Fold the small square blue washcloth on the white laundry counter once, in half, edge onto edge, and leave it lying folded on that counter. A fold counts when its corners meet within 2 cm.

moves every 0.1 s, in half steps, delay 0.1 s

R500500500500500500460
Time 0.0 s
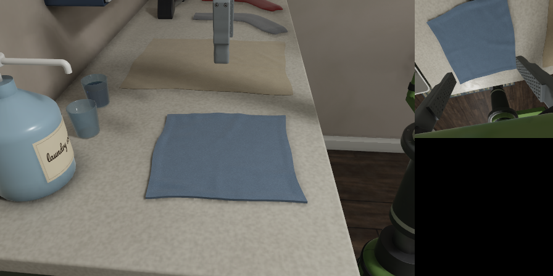C536 R507556393500600500511500599104

R509512489500500500460
R521528472500498500460
R536548450500498500460
R546564438500498500460
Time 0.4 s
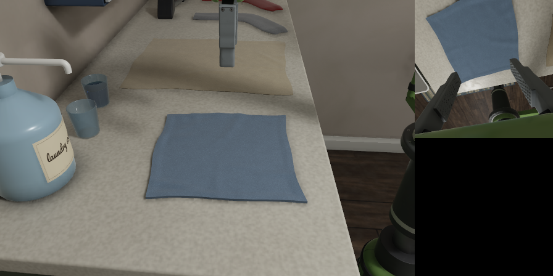C536 R510560389500600500511500599077

R552574429500498500460
R555578427500496500500
R553578428
R553580428
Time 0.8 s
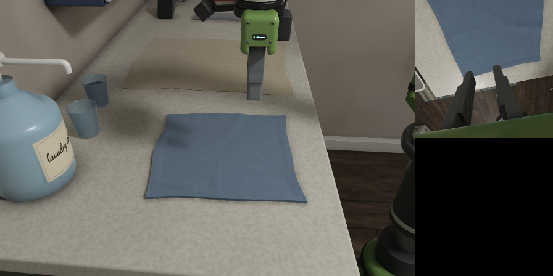C536 R520574376500600501509499600030

R552582429499498499500
R550584434
R547584439499496501500
R540580446499496501500
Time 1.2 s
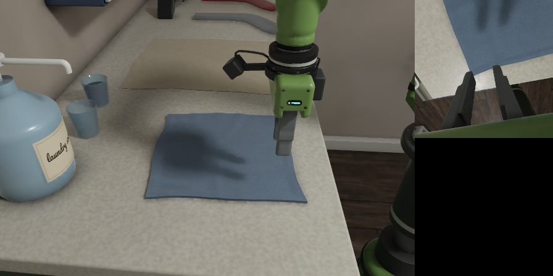C536 R530591362500600501507499600030

R530570458
R519558474499498499500
R510536488
R503516494
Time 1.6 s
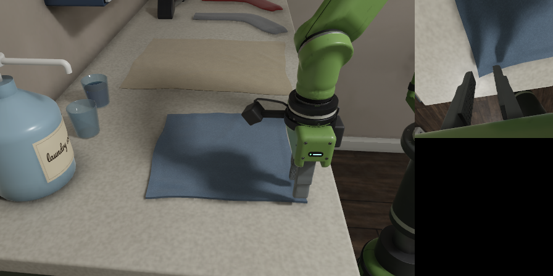C536 R536604355500600500505500600030

hold
R500500500
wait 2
R500504503
R500508506
R500510508
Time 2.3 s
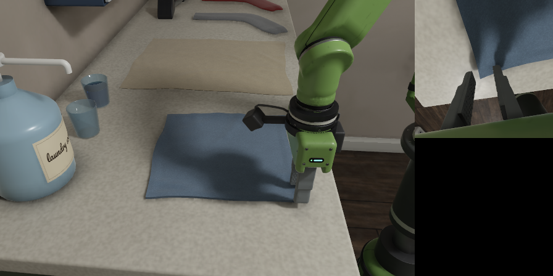C536 R536605355500600500505500600030

R500508508
R500508508
R500508508
R500510508
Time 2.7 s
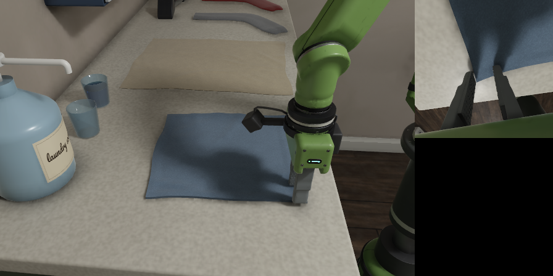C536 R536607356500600500505500600030

R500510508
R501510507
R500500500
hold
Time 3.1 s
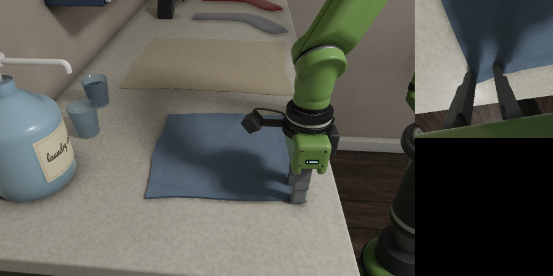C536 R536609358500600500505500600029

R500500497
hold
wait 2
R500502500
R500504500500500500490
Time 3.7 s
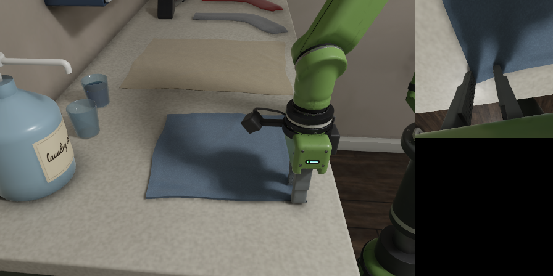C536 R536608357500600500505500600030

R501506504
R501506507500500500490
R500506511500500500490
R501506513500500500491
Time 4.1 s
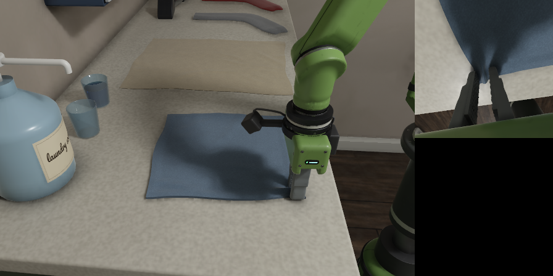C536 R536609358500600500505500600015

R501506513500500500495
R501504510
hold
hold
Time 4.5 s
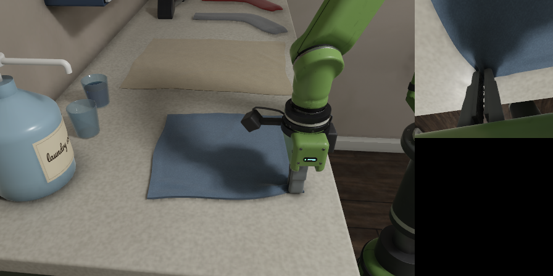C536 R536610360500600500505500600005

hold
R505488509494500500500
R508472514487500501500
R501450518482500501500
R492436521477498502500
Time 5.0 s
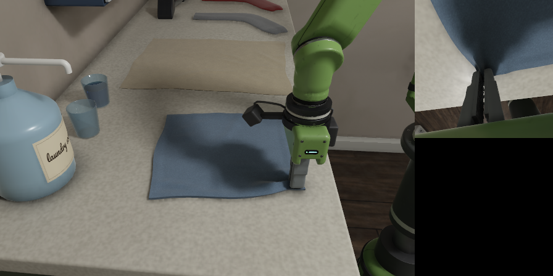C536 R537607362500600496505504600005

R484430529474500502500
R479434536474500502500
R477444546476500501500
R480454555476498501500
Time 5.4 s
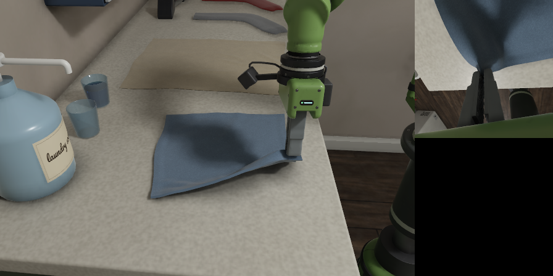C536 R534594367499598480505520598004

R485468558479500501500
R493480551484500501500
R498492532490500501500
R501498513
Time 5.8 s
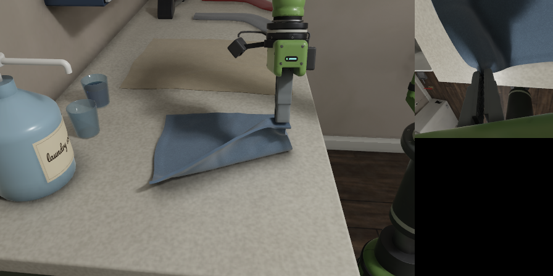C536 R531587378498594466505534594004

hold
hold
hold
hold
hold
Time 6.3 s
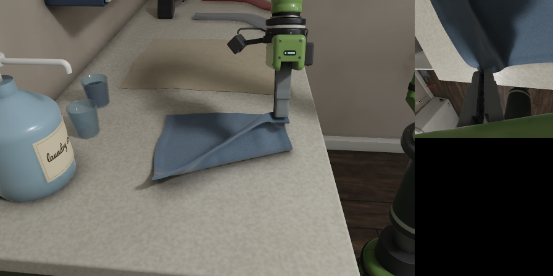C536 R531587379498593464505536593004

hold
R505498526497498500500
R511498550494496500500
R518504566492496500500
R523512563490498498500
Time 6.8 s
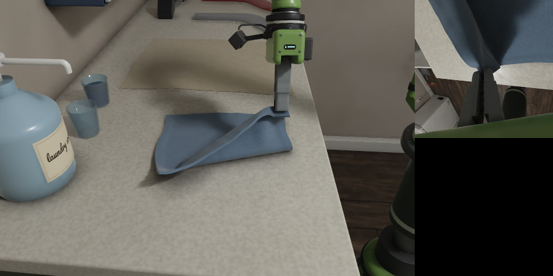C536 R533586386498592462503538592004

R526522560490500498500
R526530557492500500500
R522538553492500500500
R518542546494500500500
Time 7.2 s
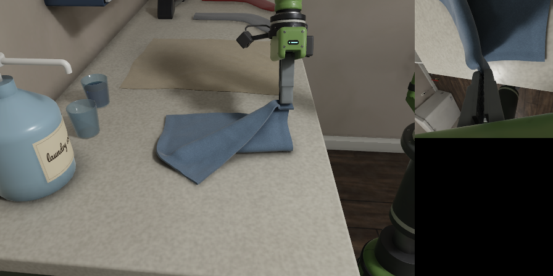C536 R538591397499590455503545589004

R514546539496500501500
R509546530496500501500
R505542523496500498500
R504534516496500498500
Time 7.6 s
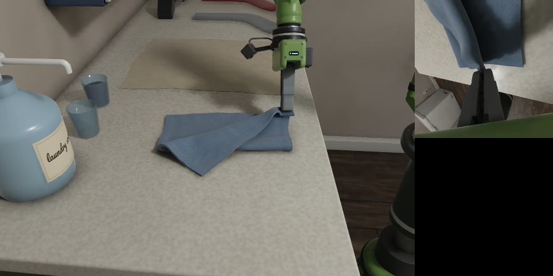C536 R540600405498588452503548587004

R501520507
R500508503
hold
hold
R503504503
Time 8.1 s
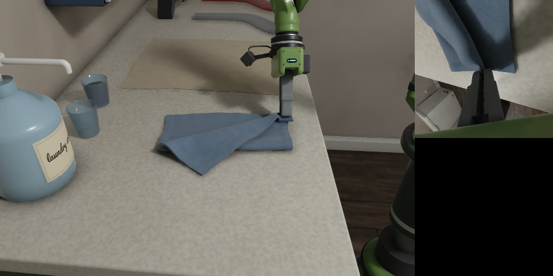C536 R540604406499587450503550587004

R505508506499498501518
R505508506
hold
hold
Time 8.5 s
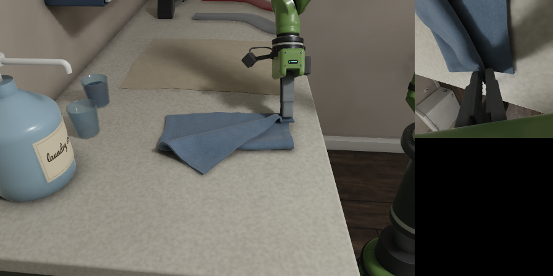C536 R541605407499587450502550587013

hold
hold
R499498501503500500520
R498486507506500500500
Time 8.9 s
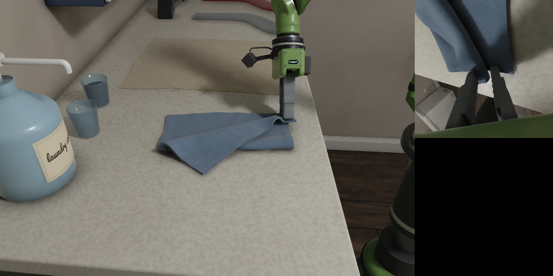C536 R541605407499587450502550587025

R498472513511500500500
R494460511516500499500
R484456501518500499500
R464454479518500499500
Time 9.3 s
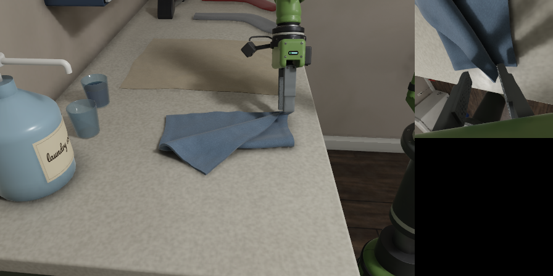C536 R540599409499590457502543590042

R446458460517500501500
R431466444516500499500
R424478440516500499500
R423488435516500499500
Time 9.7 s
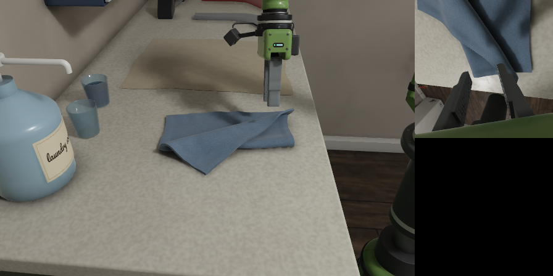C536 R529591401499595468502532595042

R423496435517500501500
R424502434517500501500
R423508432517500501500
R424516434517500501500
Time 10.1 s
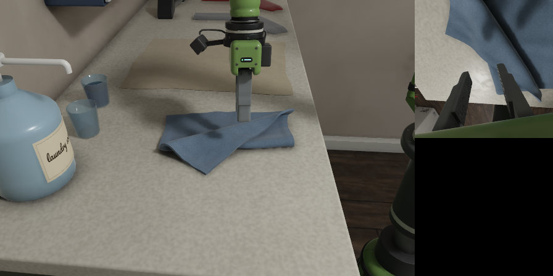C536 R514591388500598480502520598042

R427522437516500502500
R437530444516500502500
R445538453517500501500
R464540471517500501500
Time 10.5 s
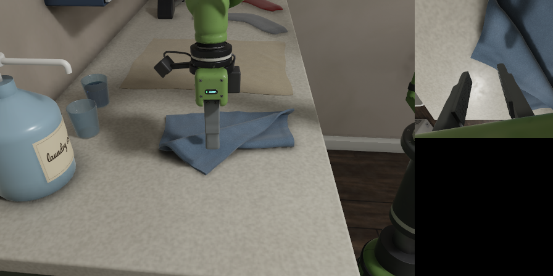C536 R501595376500600492502508600042

R479536487514500500500
R492520497508500500500
R497508500
hold
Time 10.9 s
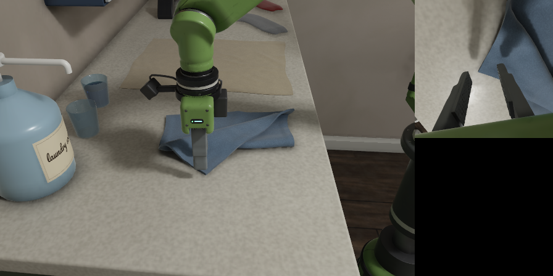C536 R497601373500600500502500600042

hold
hold
R503510503503490500500
R505520506506482500500
R508526506506484500500
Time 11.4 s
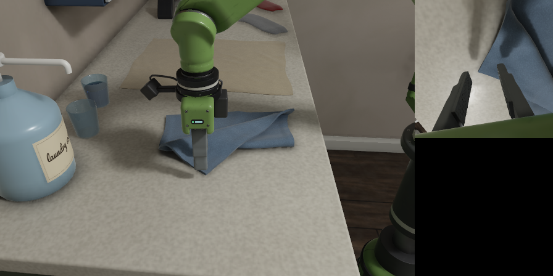C536 R497602373500600501500499600042

R507524504
R503522503500498500500
R501518501
R500512500
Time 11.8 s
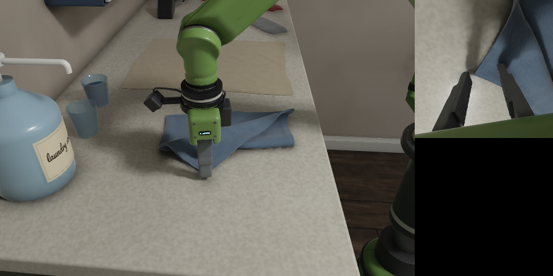C536 R498607374500600503493497600042

R500510500500500500490
R500508506500500500490
R500508511500500500490
R498508516500500500490
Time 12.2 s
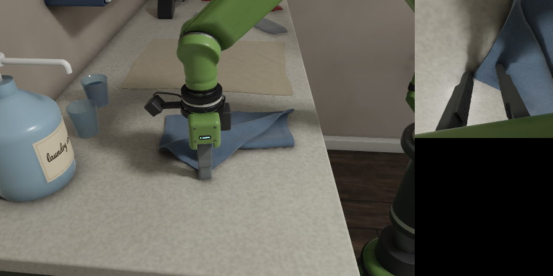C536 R498608374500600503493497600033

R499508517500500500490
R499508517500500500490
R499508517500500500490
R500508511500500500493
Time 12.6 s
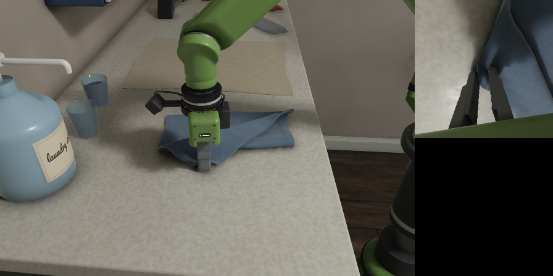C536 R498609377499600503493497600014

R500506506500500500495
hold
hold
R501490507496496498500
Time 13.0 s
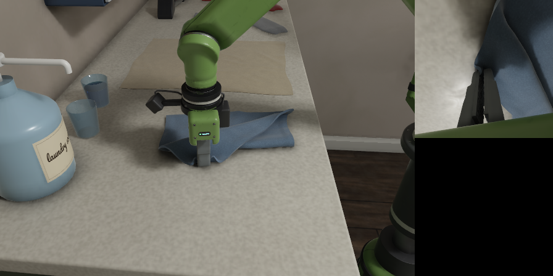C536 R497610379499600503493497600004

R502476514493490498490
R501454524493482498500
R500442530497474500500
R496438542500468500500
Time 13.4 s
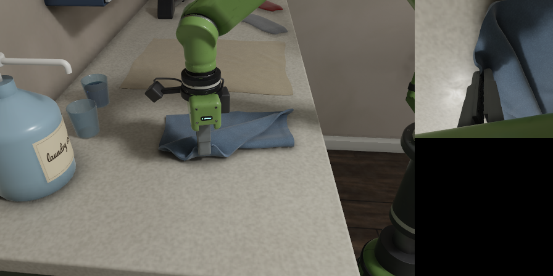C536 R498604382500600499484501599004

R490444553500464500500
R480458563501464499500
R471474568501462499500
R467496573501462499500
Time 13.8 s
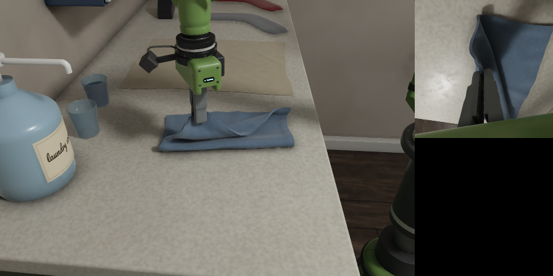C536 R495594392500600500461500592004

R466514575500462500500
R468532568500464500500
R468544560500466500500
R472550546501470501500
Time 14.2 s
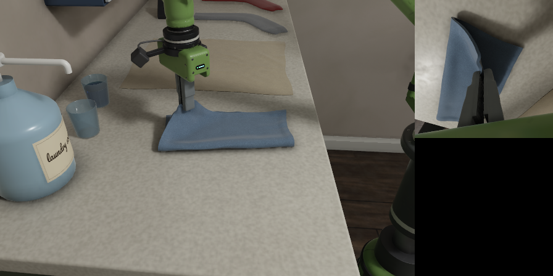C536 R488597406501600500440501580004

R476548533501476501500
R487530518501486501500
R494512505
hold
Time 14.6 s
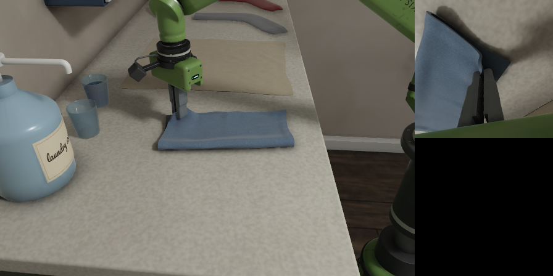C536 R485605412501600500429500571004

R500500500
hold
R497504503
R490510507499500501500
R488514508499500501516
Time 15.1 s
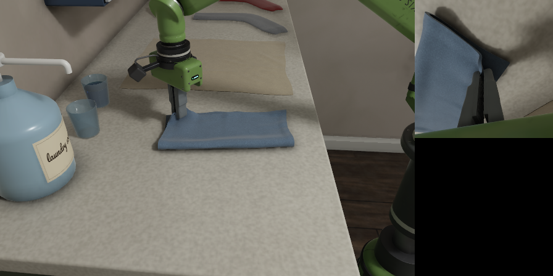C536 R484605412500600500429500571004

hold
R499502501
hold
hold
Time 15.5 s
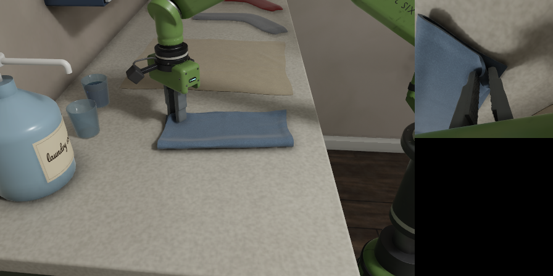C536 R483607413500600500429500571020

hold
R491496508503500503510
R477490519507500507500
R465490530510500510500
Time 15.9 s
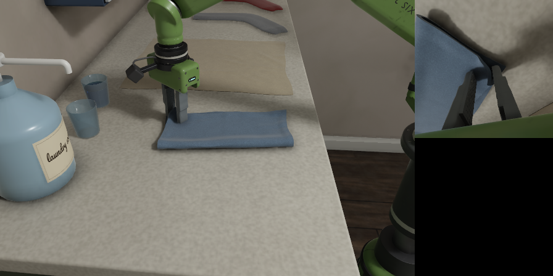C536 R482606414499600501429498571030

R462496536512500510500
R468504533511500509500
R477508522508500509500
R487510512505500506500
